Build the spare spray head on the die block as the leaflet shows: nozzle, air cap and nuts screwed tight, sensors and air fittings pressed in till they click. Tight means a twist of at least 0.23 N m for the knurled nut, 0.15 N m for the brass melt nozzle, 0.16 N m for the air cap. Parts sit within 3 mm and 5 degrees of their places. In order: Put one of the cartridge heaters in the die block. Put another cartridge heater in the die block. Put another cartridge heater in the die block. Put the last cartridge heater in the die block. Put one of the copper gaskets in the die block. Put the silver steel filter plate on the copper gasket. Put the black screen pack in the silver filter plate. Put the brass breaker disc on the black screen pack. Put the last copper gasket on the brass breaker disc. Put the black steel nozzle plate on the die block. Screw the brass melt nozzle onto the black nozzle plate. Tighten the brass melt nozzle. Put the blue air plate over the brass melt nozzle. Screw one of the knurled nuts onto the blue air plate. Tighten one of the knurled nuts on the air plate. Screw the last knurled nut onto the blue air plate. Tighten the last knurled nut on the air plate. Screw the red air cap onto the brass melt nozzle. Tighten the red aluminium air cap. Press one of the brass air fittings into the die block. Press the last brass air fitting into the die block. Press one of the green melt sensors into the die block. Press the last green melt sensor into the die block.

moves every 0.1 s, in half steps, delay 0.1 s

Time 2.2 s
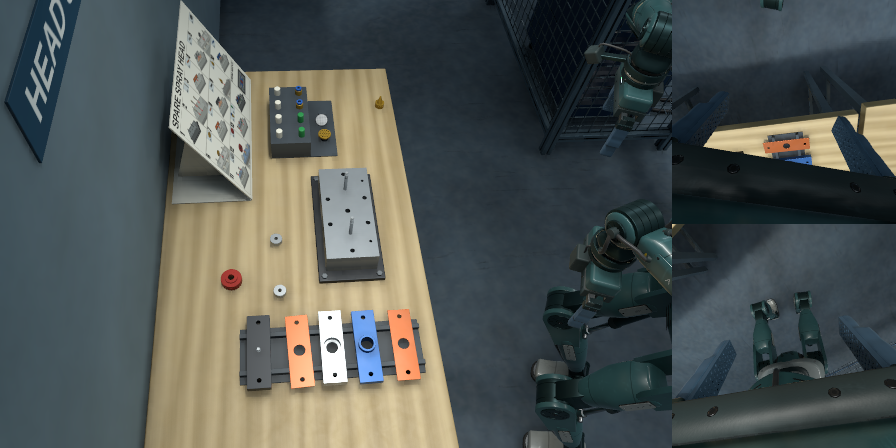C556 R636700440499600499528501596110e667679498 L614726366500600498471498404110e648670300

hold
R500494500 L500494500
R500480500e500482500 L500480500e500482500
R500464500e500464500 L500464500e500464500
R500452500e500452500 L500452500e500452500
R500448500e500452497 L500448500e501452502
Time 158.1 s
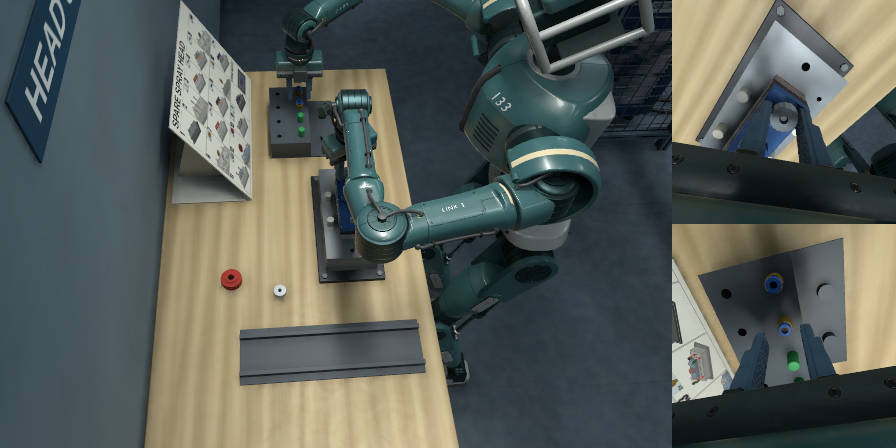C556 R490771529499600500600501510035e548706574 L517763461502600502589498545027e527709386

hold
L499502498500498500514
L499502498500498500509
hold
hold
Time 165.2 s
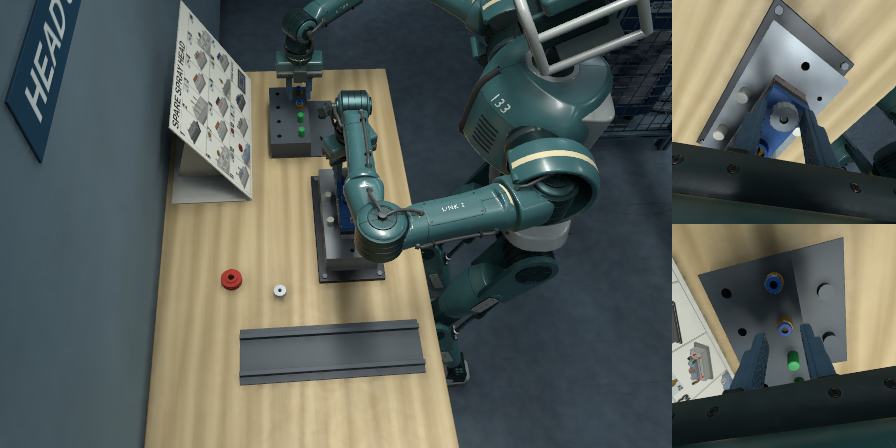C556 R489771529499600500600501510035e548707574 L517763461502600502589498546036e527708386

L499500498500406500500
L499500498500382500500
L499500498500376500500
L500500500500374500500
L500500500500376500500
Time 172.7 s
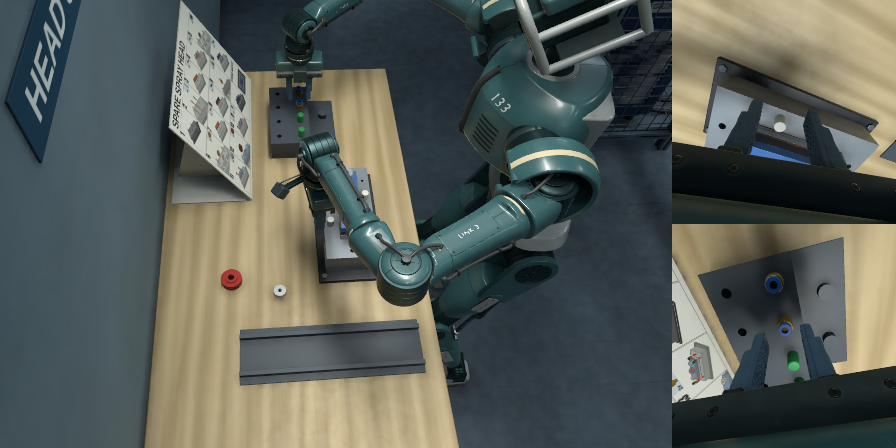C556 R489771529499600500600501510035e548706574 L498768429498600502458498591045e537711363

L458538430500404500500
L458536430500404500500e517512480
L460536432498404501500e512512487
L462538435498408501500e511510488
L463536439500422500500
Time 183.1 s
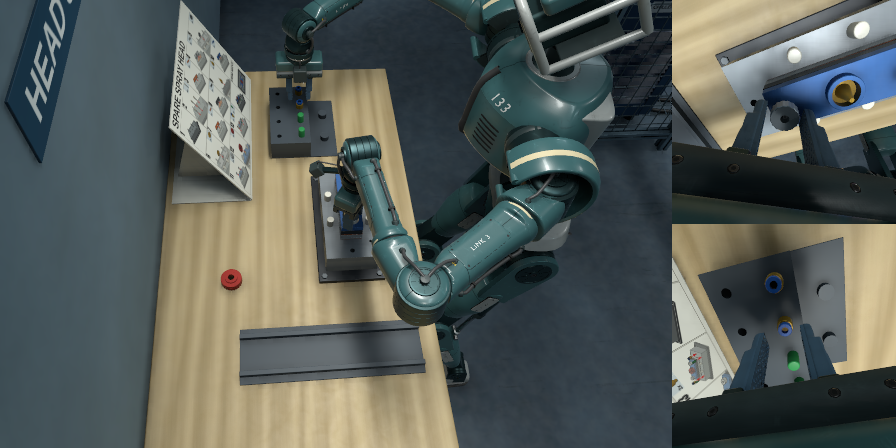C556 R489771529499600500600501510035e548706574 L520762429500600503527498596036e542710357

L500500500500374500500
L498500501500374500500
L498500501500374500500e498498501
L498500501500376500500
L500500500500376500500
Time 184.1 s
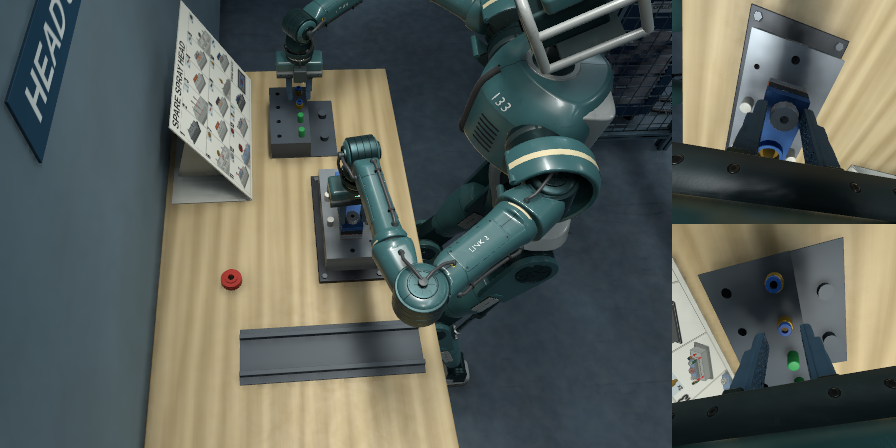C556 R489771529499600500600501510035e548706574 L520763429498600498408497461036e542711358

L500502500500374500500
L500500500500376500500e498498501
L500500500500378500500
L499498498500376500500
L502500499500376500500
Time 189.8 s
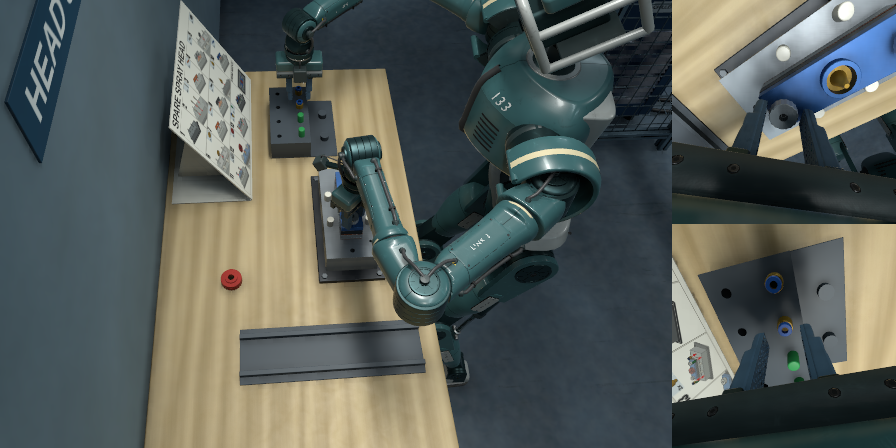C556 R489771529499600500600501510035e548706574 L520763430500600503547498588036e542709357

L500500500500376500500
L501502502500374500500e500502500
L500502503500376500500
L498500501500376500500
L497500500500376500500e498502504
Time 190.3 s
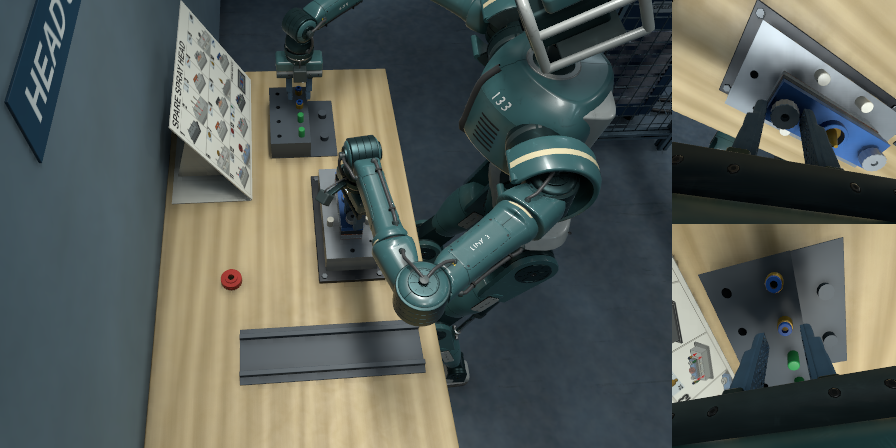C556 R489771529499600500600501510035e548706574 L520763429498600502442497581036e542710357

L497498500500374500500
L498498501500376500500
L500500500500376500500e500504500
L500502500500376500500
L500500500500374500500
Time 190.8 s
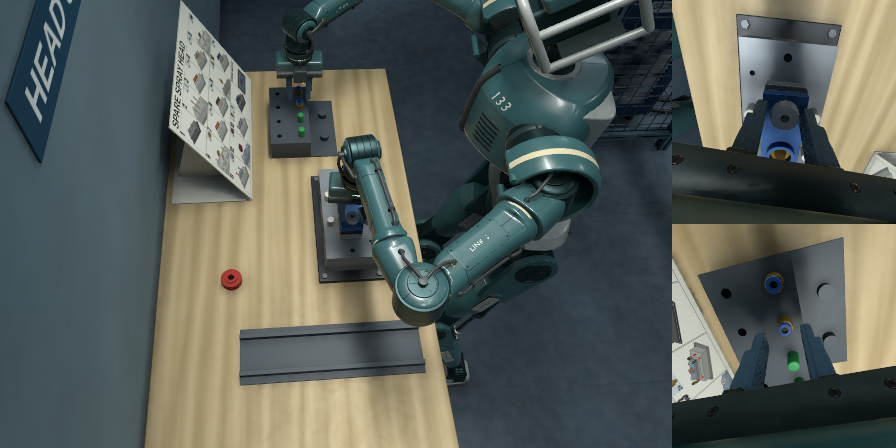C556 R489771529499600500600501510035e548706574 L520763429497600499402497483036e542711357

L498500501500376500500e498500501
L497500500500376500500
L499500498500376500500
L500500497500376500500
L500500497500376500500e500498500
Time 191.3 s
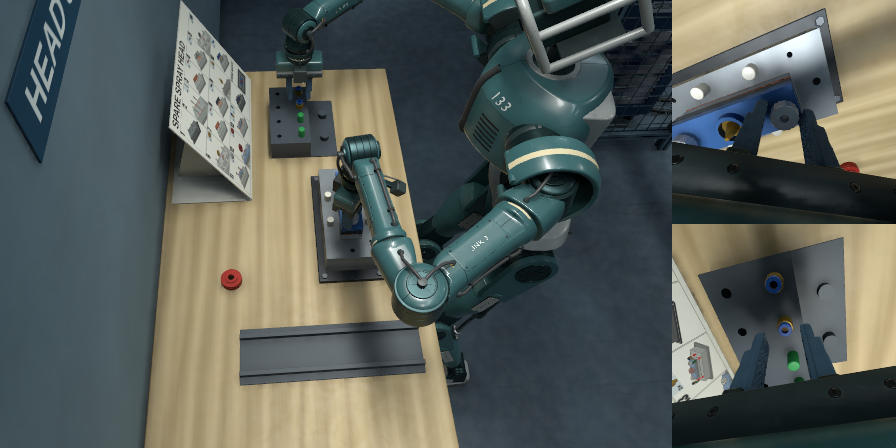C556 R489771529499600500600501510035e548706574 L520763429500600497473497404036e542712358

L500500500500376500500
L500498500500376500500
L500500500501376502500
L502500499501376502500
L502500499500376500500e502504499
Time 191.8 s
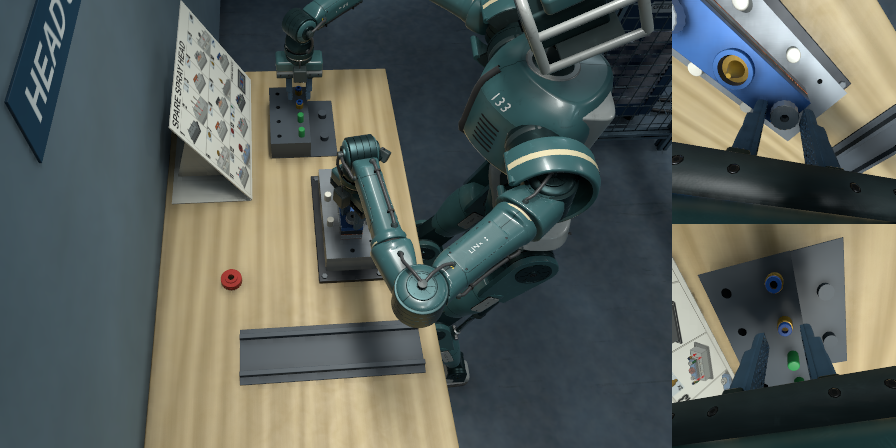C556 R489771529499600500600501510035e548706574 L520763429502600499575498433036e542713358

L502500499500402500464
L500500500500448500500
hold
hold
hold
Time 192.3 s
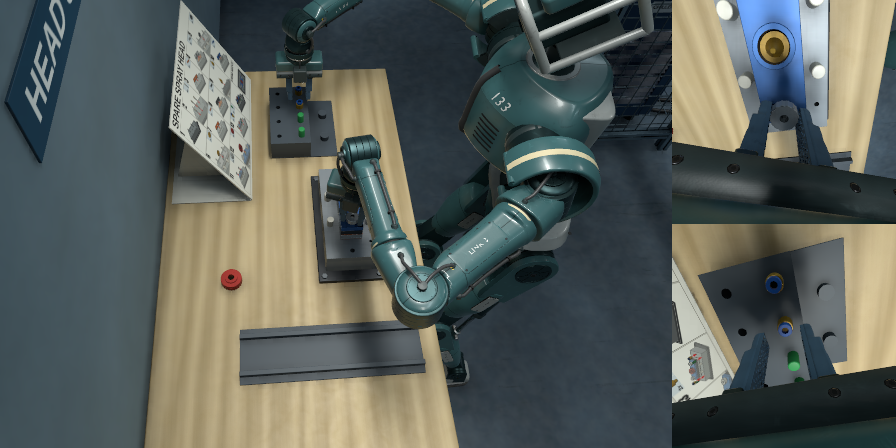C556 R489771529499600500600501510035e548706574 L520763429502600500596498472027e542714358

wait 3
L500500500500550500500
L500502500500600500500
L500502500500624500500e498490501
L498502501499624498500
L498502501499624498500
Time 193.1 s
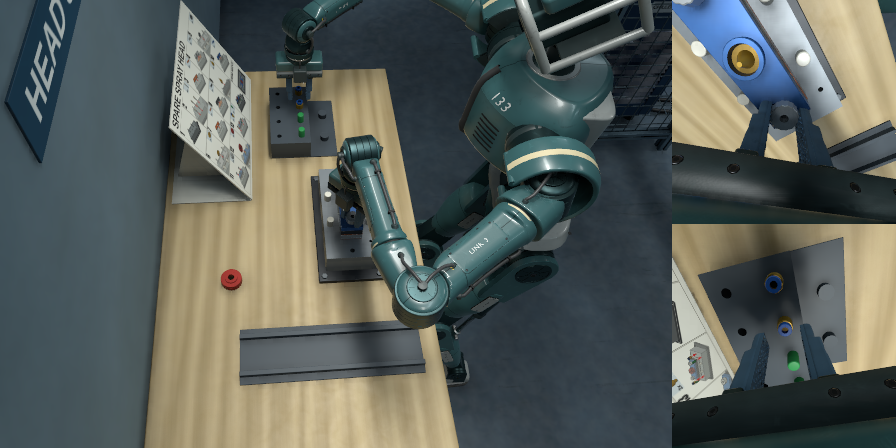C556 R489771529499600500600501510035e548706574 L520763429502600498558498418027e542712358

L500500503500624500500
L501500502500624500500
L501500502500624500500e498490501
L501500502499624498500
L501500502499626498500
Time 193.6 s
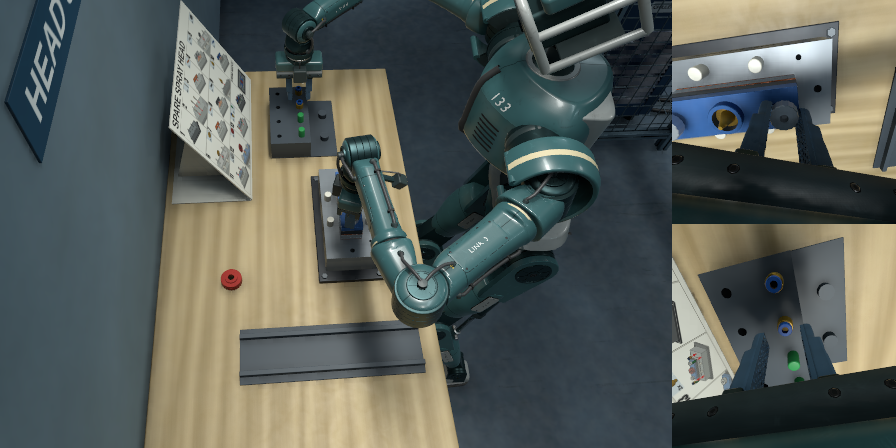C556 R489771529499600500600501510035e548706574 L520763429499600498452498412027e542711358

L501500502500624500500
L501500502500624500500
L501500502500624500500e498490501
L501500502500626500500
L501500502500626500500
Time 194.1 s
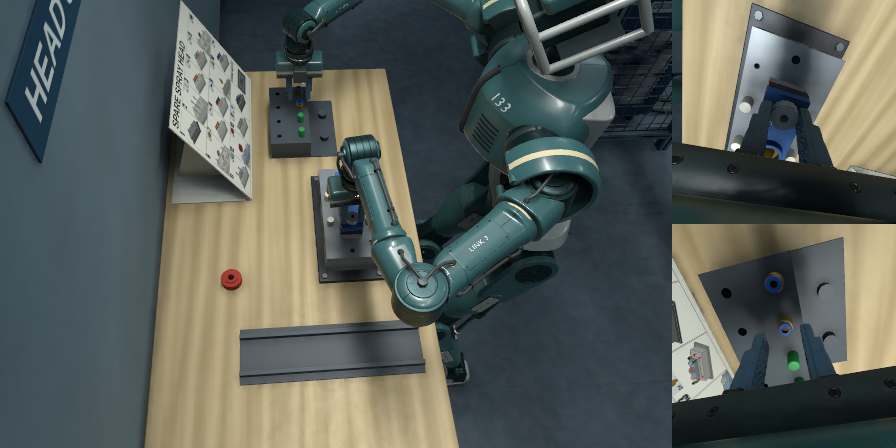C556 R489771529499600500600501510035e548706574 L520763429498600499400498504027e541710358

L501502502500626500500
L501502502500624500500
L503502500500624500500
L502502499500624500500e502494499
L502500499500624500500
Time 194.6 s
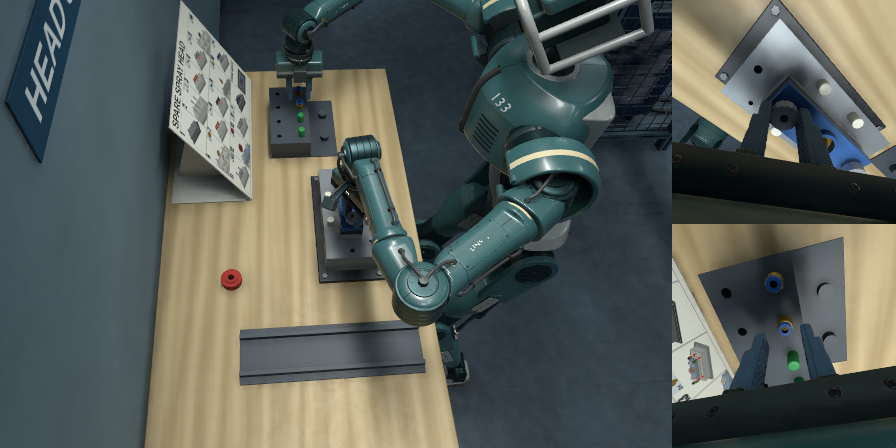C556 R489771529499600500600501510035e548706574 L519763429498600502461498592027e542710357

L502502499500624500500
L502502499500624500500
L502502499500624500500e500494500
L502502499500616500500
L500502500500576500500
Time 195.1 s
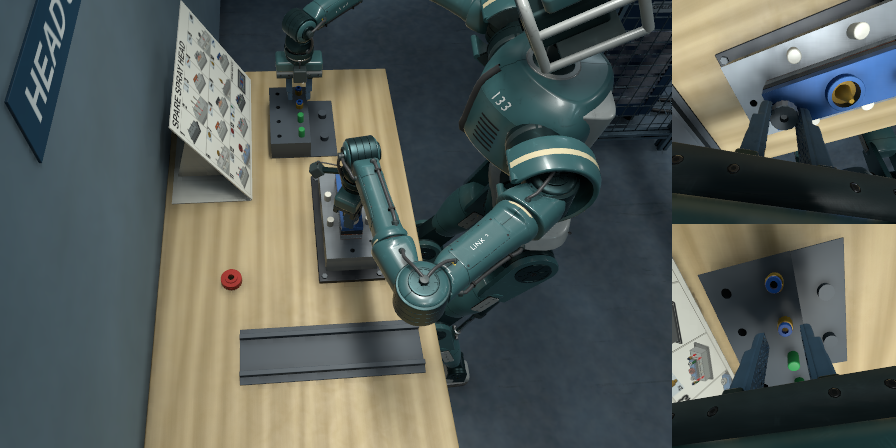C556 R489771529499600500600501510035e548706574 L520763430501600502565498576027e542708357

L500500500500530500500
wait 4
L502502499
hold
hold
L500502500500500500515
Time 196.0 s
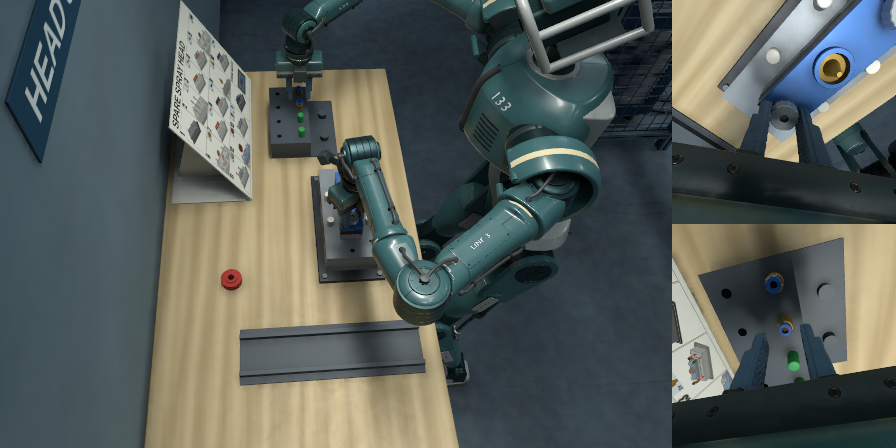C556 R489771529499600500600501510035e548706574 L520763430501600502580498559027e542709357

L500502500500500500509
hold
L500502500
L500500500500474500500
L502500499500426500500
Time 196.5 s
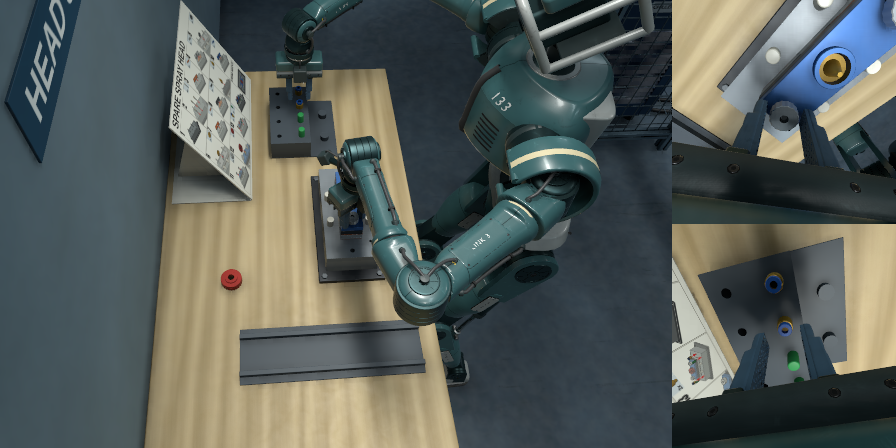C556 R489771529499600500600501510035e548706574 L520763430501600502577497564036e542709357

L500500500500390500500
L501500502500378500500e498496501
L500498503498376501500
L501498502500376500500
L501500502500376500500
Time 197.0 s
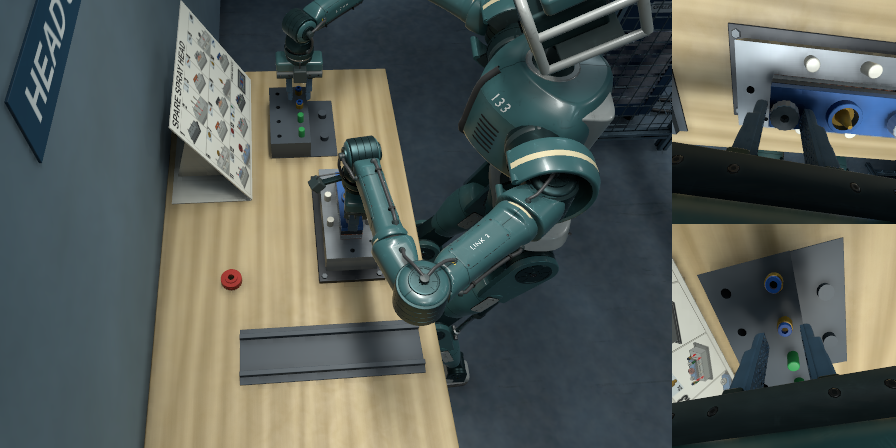C556 R489771529499600500600501510035e548706574 L520763430498600502482498598036e542709357

L500500500500374500500
L498500501500376500500
L498500501500376500500e500502500
L500500500500376500500
L498500501500374500500
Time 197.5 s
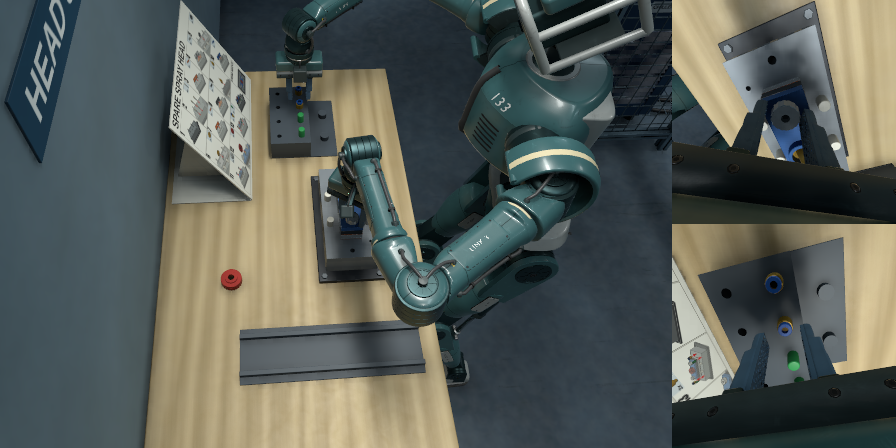C556 R489771529499600500600501510035e548706574 L520763429497600500404497527036e542710358

L497502500500374500500e498500501
L497502500500376500500
L499500498500376500500
L499500498500376500500
L499500498500374500500
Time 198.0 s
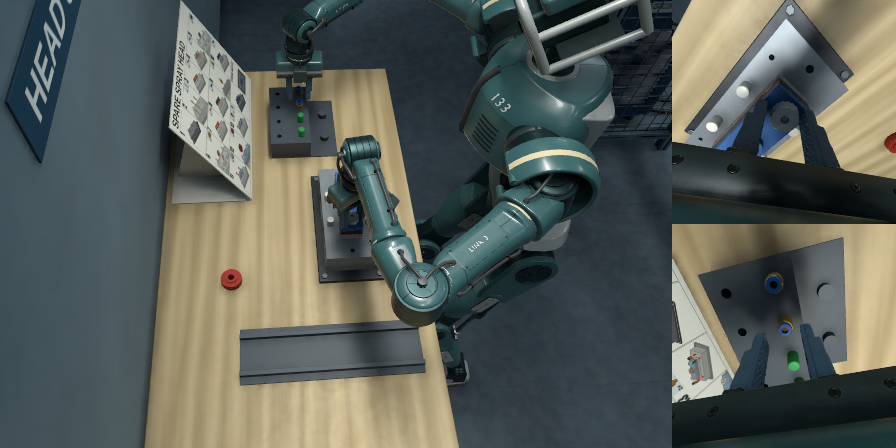C556 R489771529499600500600501510035e548706574 L520763429499600497434497425036e542712358

L499500498500376500500e502502499
L499500498500376500500
L500500500500376500500
L502500499500376500500
L500500500500376500500e500500500
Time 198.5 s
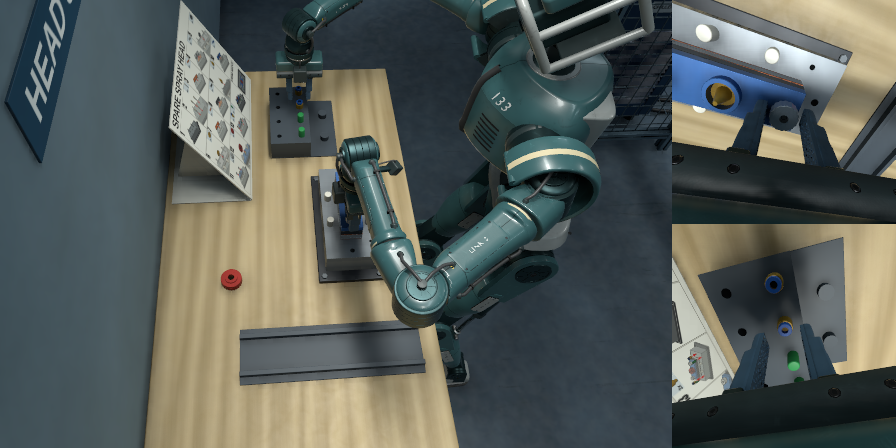C556 R489771529499600500600501510035e548706574 L520763429502600498538497408036e542713358

L502500499500376500500
L502498499500376500500
L502500499500402500464
L500500500500450500500
hold
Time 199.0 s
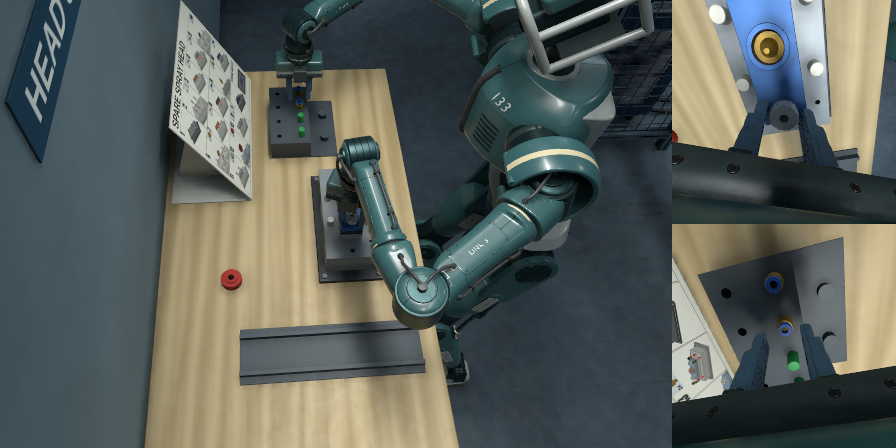C556 R489771529499600500600501510035e548706574 L520763429503600500596497471027e542714357

hold
hold
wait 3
L500500500500550500500
L500500500500598500500
L498500501500622500500e499490498
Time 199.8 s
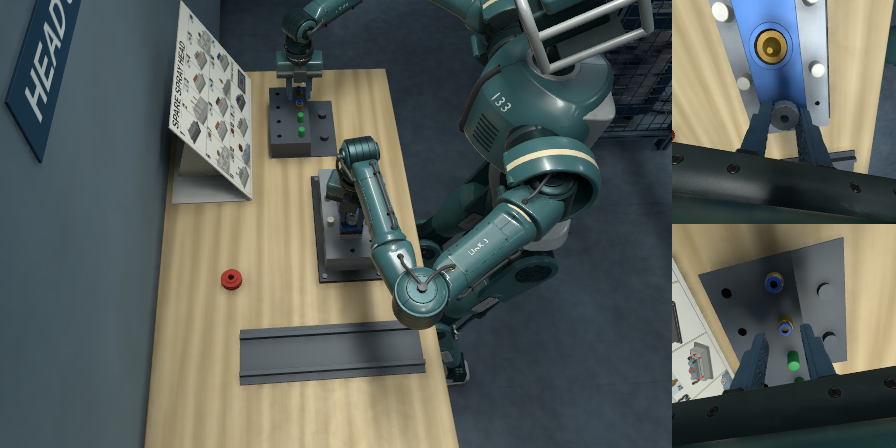C556 R489771529499600500600501510035e548706574 L520763429503600499587497450026e542714358

L500502503500624500500
L500502503500624500500
L501500502500624500500
L501500502500624500500e498492501
L501500502502624499500
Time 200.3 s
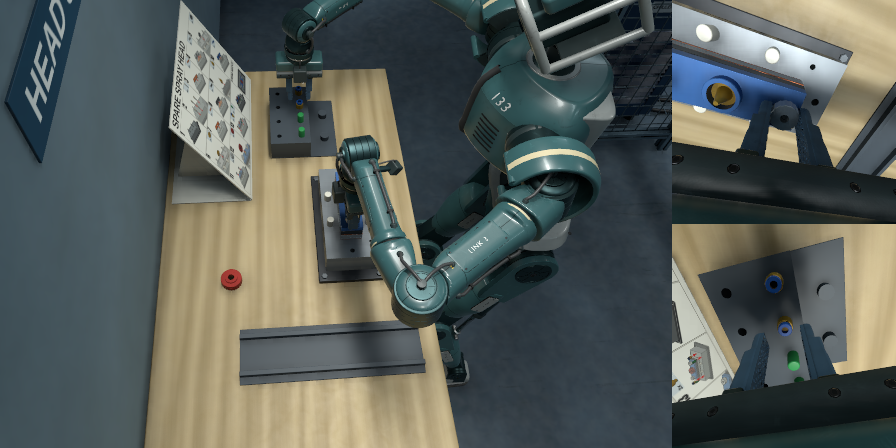C556 R489771529499600500600501510035e548706574 L520763429501600497494497400026e542712358

L501500502502624499500
L501500502500626500500
L503500500500624500500e500494500
L503500500500624500500
L503500500500624500500
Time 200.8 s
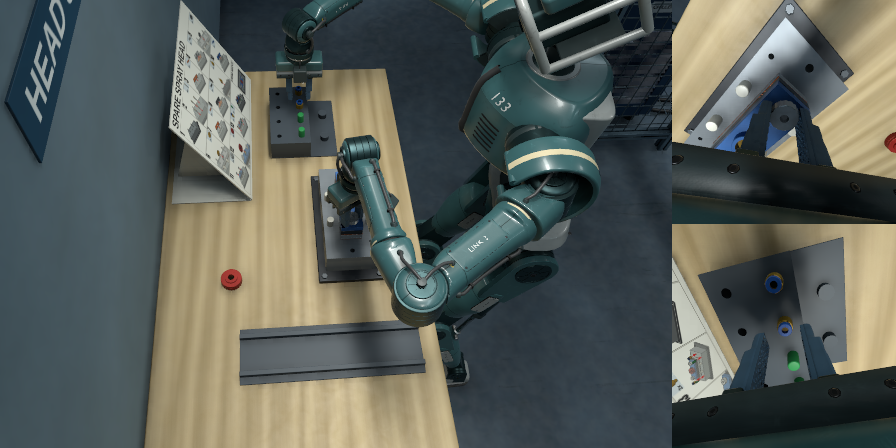C556 R489771529499600500600501510035e548706574 L520763429498600498408497461026e541711358

L503500500500626500500
L502500499499624498500e498494501
L502500499499626498500
L502500499500626500500
L502500499500624500500e500492500
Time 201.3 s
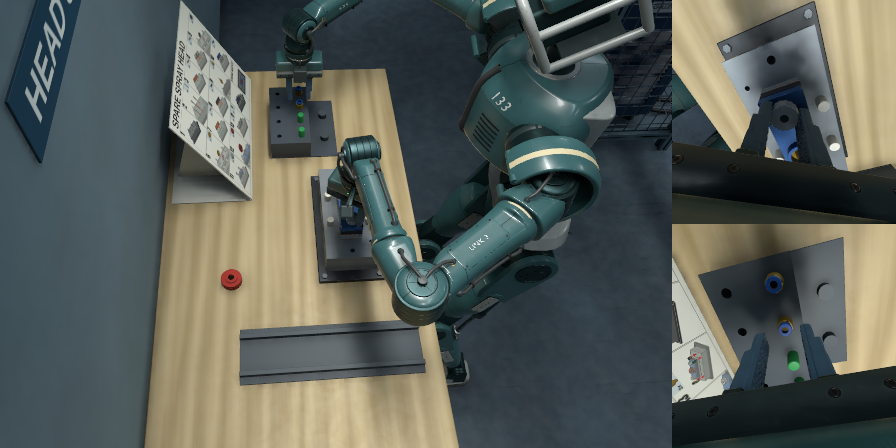C556 R489771529499600500600501510035e548706574 L520763429497600501425498566026e542710358

L502500499500624500500
L500500497500624500500
L500500497500624500500
L499500498500624500500
L499500498500624500500e500494500
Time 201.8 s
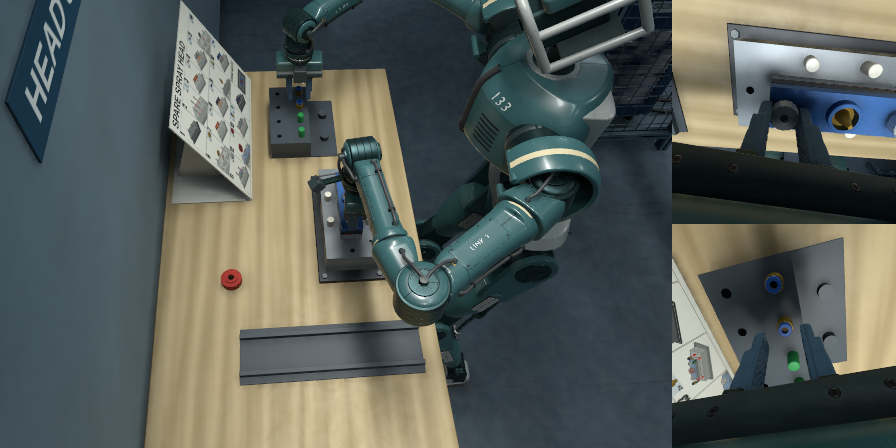C556 R489771529499600500600501510035e548706574 L520763429500600503526498596026e542710357

L499500498500616500500
L499500498500576500500
L500500500
hold
hold
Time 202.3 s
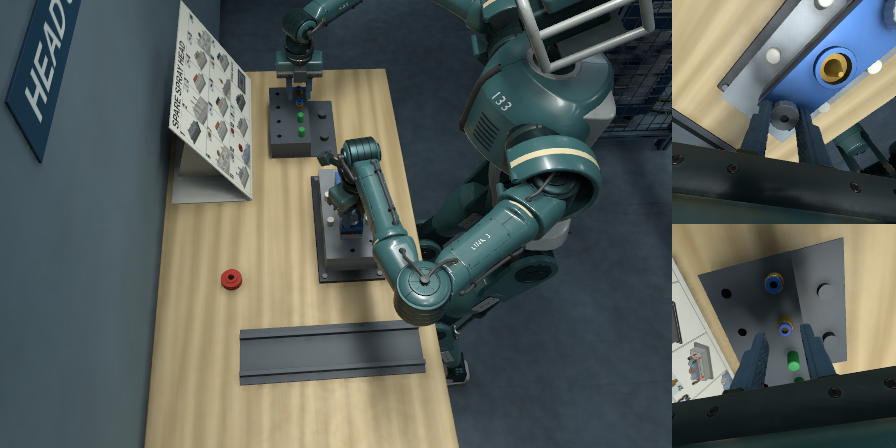C556 R489771529499600500600501510035e548706574 L520763429501600502580498559026e542709357

L500500500500500500514
L500500500500500500510
hold
hold
L500500500500474500500
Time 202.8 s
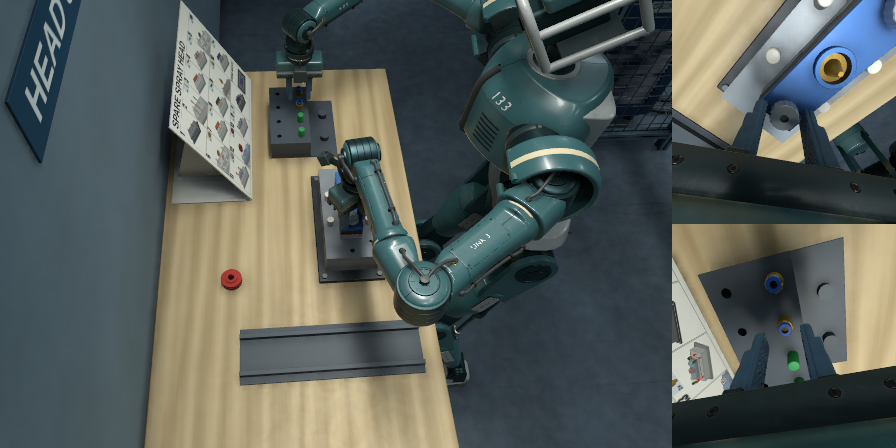C556 R489771529499600500600501510035e548706574 L520763429501600502580498559036e542709357

L502500499500426500500
L502500499500390500500e500496500
L501500502500378500500
L500498503500376500500
L500500503500376500500
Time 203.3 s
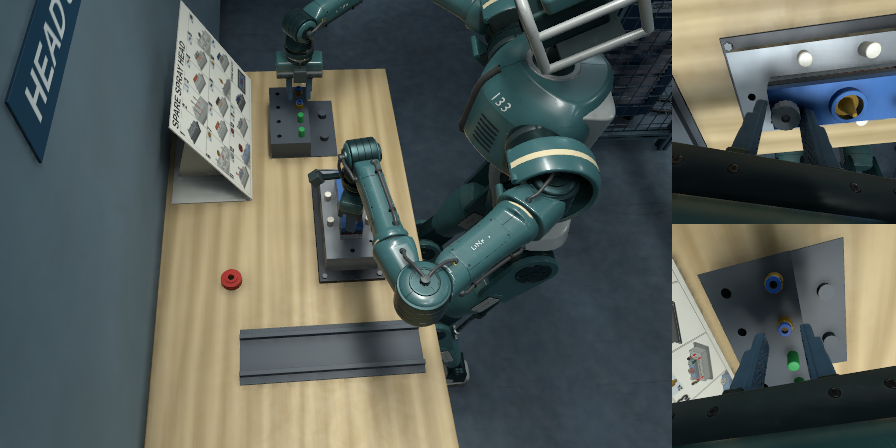C556 R489771529499600500600501510035e548706574 L520763429499600503505497600036e542709357

L498500501499374498500
L498500501500374500500e498498501
L500500500500376500500
L500500500500376500500
L500500500500376500500
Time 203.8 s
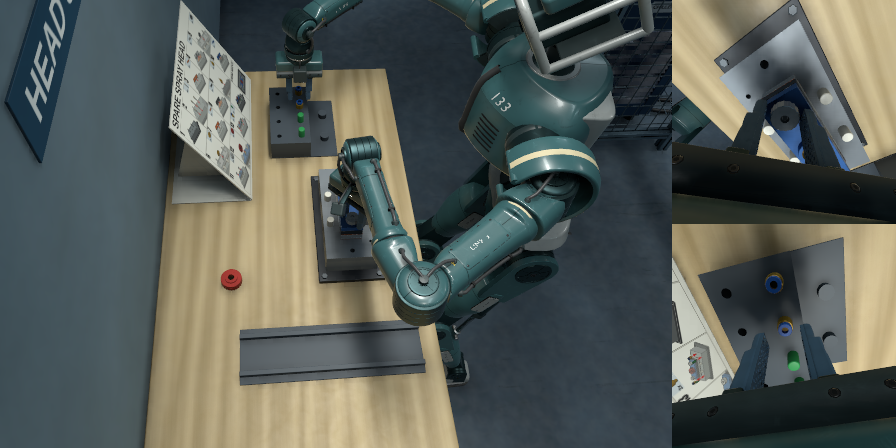C556 R489771529499600500600501510035e548706574 L520763429498600500412498547036e542710357

L497500500500376500500
L497500500500376500500
L497500500500376500500e498502504
L498500501500376500500
L500500500500376500500
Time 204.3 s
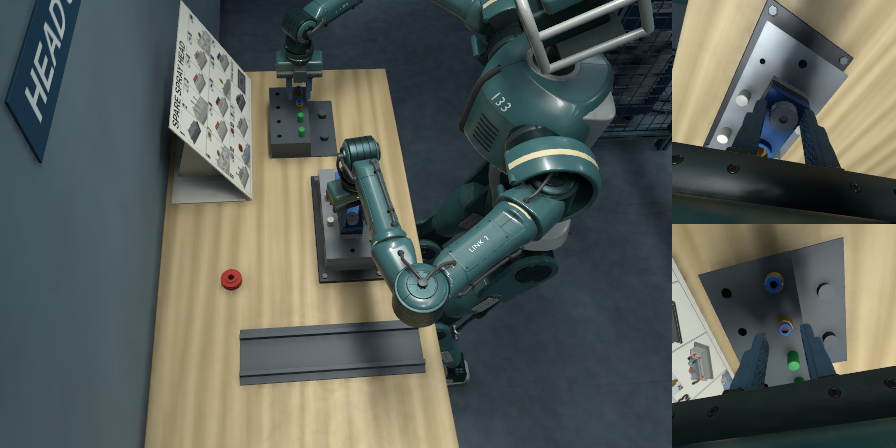C556 R489771529499600500600501510035e548706574 L520763429498600498419497442036e542712358

L500500500500376500500e500504500
L499500498500376500500
L500500500500374500500
L500500500500376500500e500502500
L500500500500374500500
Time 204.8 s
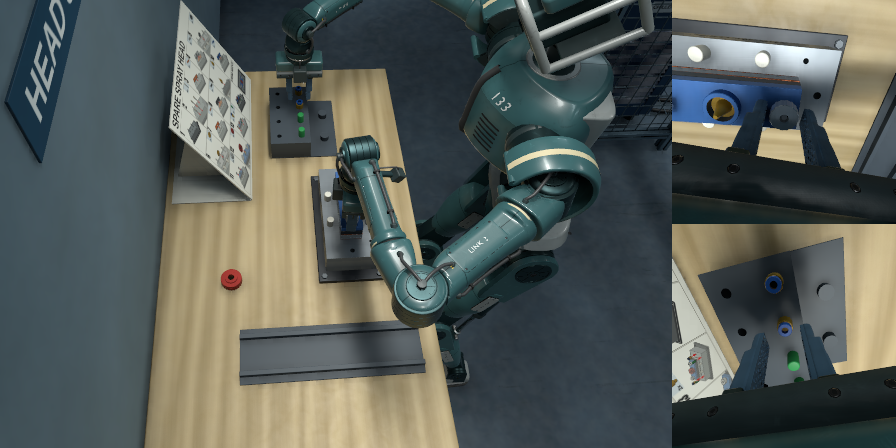C556 R489771529499600500600501510035e548706574 L520763429501600497517497401036e542713358

L502500499500376500500
L503500497500376500500
L502500499501376502500e503502497
L502500499501402502464
L500500500500450500500
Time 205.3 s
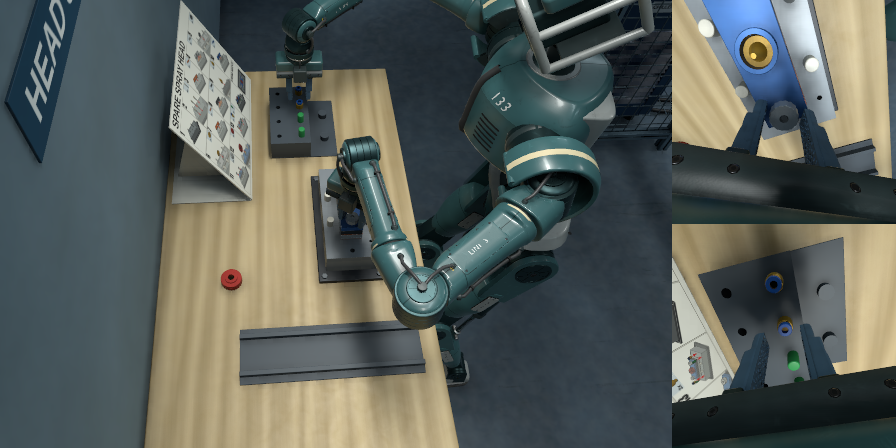C556 R489771529499600500600501510035e548706574 L520763429502600500594498466031e542714357

hold
L502500499500498500500
L500500500500526500500
L500502500500574500500
L500502500500610500500
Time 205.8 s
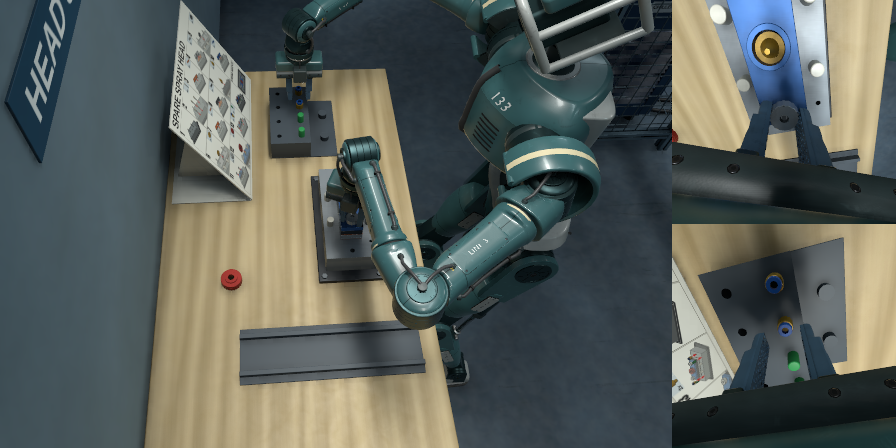C556 R489771529499600500600501510035e548706574 L520763429502600500587498451026e542714357

L500502500500620500500e500492497
L500502500500622500500
L500502500500622500500
L500502500500624500500
L500502500500624500500e498492501
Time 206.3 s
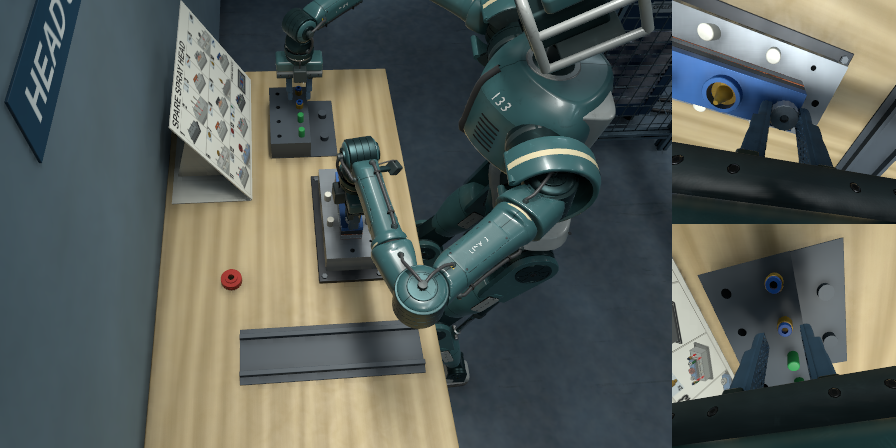C556 R489771529499600500600501510035e548706574 L520763429501600498496498400026e542713357

L501502502500622500500
L501502502500622500500
L501502502500622500500
L503502500500624500500
L503502500500624500500e498490501
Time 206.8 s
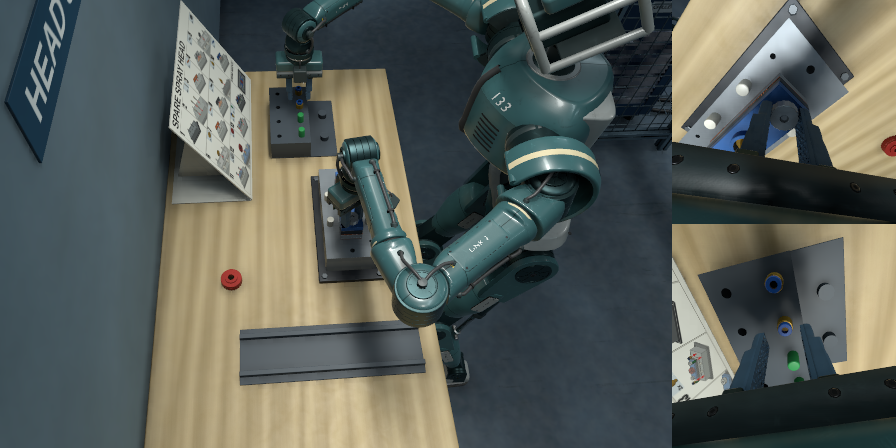C556 R489771529499600500600501510035e548706574 L520763429498600498409498458026e542712358

L503502500500622500500
L503502500500622500500
L503502500500622500500
L503502500500624500500
L502502499500624500500e500492500
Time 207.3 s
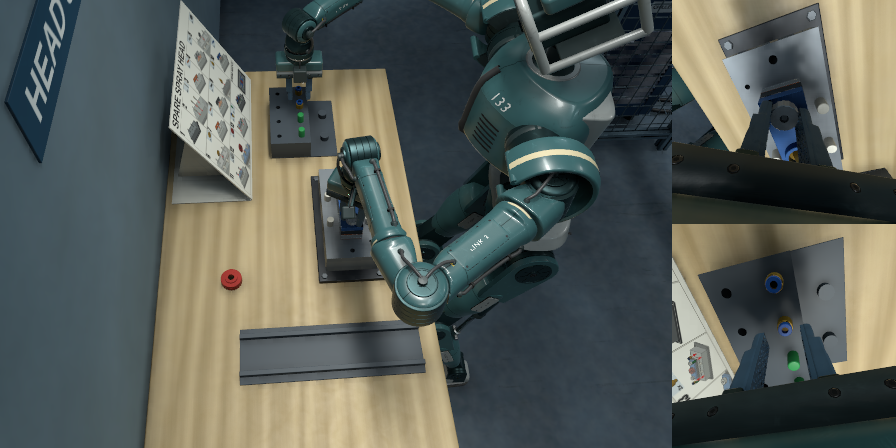C556 R489771529499600500600501510035e548706574 L520763429498600501421498562026e542711358

L502502499500624500500
L502502499500622500500
L502500499500596500500
L502500499500550500500
hold
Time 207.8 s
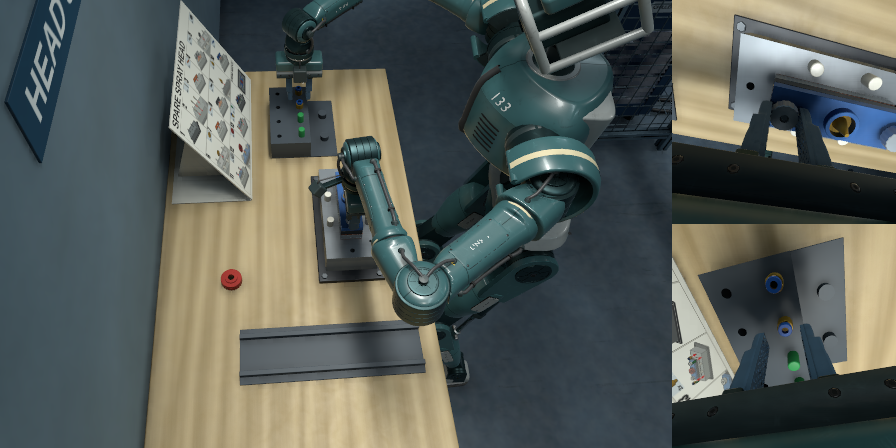C556 R489771529499600500600501510035e548706574 L520763429499600502497498600026e542710357

hold
L502500499500540500500
L502500499500578500500
L502500499500596500500e500492500
L502500499500592500500
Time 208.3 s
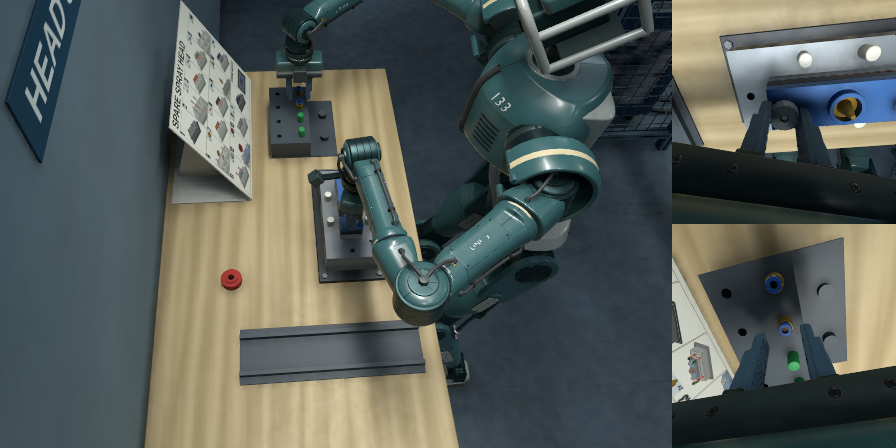C556 R489771529499600500600501510035e548706574 L520763429500600502539498592026e542709357

L500502500500560500500
L500502500500526500500
hold
hold
L498500501500502500514
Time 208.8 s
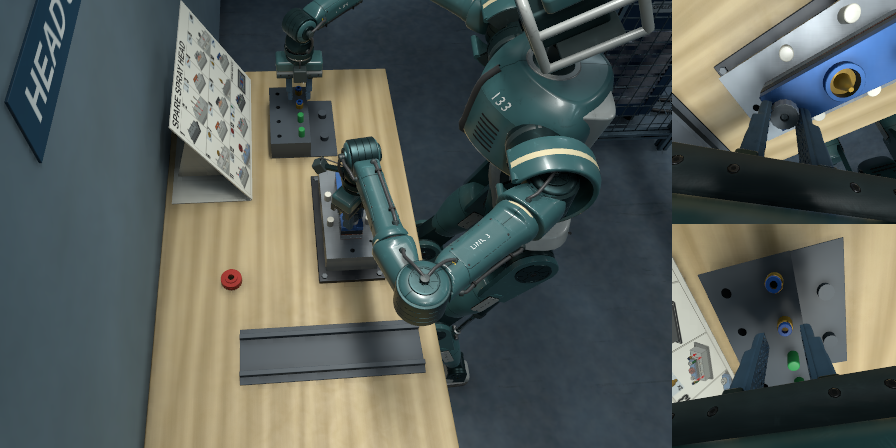C556 R489771529499600500600501510035e548706574 L520764429501600502562498579027e542709357

L498500501500502500509
hold
L500500500
L500498500
L500482500
L497466500
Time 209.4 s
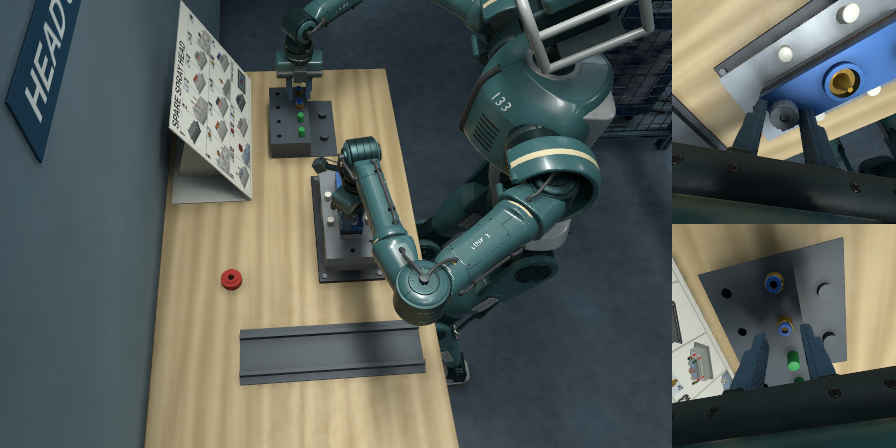C556 R489771529499600500600501510035e548706574 L520763429501600502562498578036e542708357

L485464495500496500500
L468474488500486500528
L445492479500458500500
L428510475500430500500
L422522475500414500500e494506508
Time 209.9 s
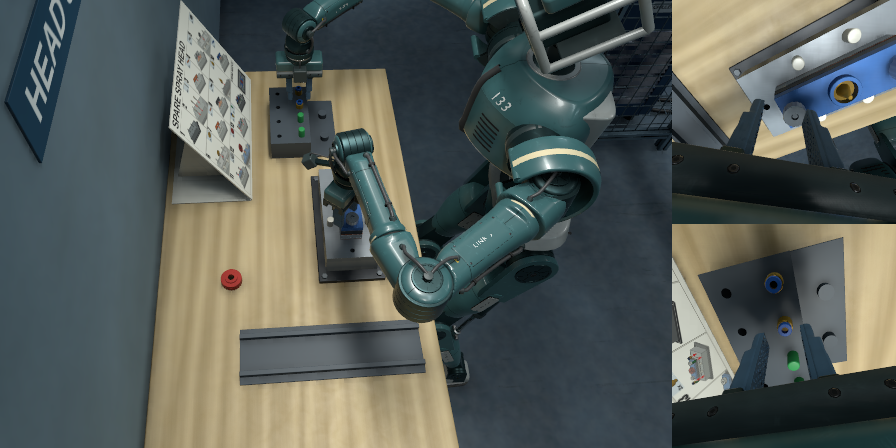C556 R489771529499600500600501510035e548706574 L511757426500600502545498589051e541707357

L422526475500408500500e489506515
L422526475498406501500e487508516
L422528475498404501500e484512522
L422528475500404503500e486510520
L424528473501406502500
